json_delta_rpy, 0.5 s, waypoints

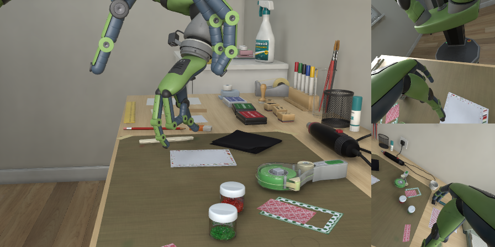R 550 -121 253, 0 0 -100, 100 0 0, 118, tips 15 -28 141, 23 110 144, 6 110 144. L 601 197 78, 11 10 -99, 70 70 15, 50, tips 15 5 144, 15 -87 144, 6 -34 81. Camera 538 -588 303, 9 96 -25, 100 -9 0

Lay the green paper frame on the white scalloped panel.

{"right": {"position": {"x": 0.3, "y": 0.1, "z": -0.1}, "rotation": {"roll": 0.0, "pitch": -0.1, "yaw": 0.0}}, "left": {"position": {"x": 27.6, "y": -80.4, "z": -0.9}, "rotation": {"roll": -3.0, "pitch": 1.5, "yaw": 36.2}, "grip": 0.44, "thumb": {"thumb_x": -0.3, "thumb_y": 1.0, "thumb_z": -0.6}, "index": {"index_x": 0.0, "index_y": 0.2, "index_z": 0.0}, "middle": {"middle_x": -0.3, "middle_y": 0.0, "middle_z": -0.8}}}
